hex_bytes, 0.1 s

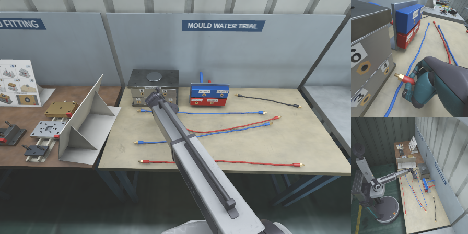R -33 789 751, -17 88 45, 98 18 1, 0, tips 18 34 106, 19 59 103, 7 32 69, -8 29 64, -17 31 56. Base. Camera 822, 0 75 66, 100 0 0

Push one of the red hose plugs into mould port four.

83A80280F8027FD7F7FFF800800800800800800800800800800800800800800800800800800
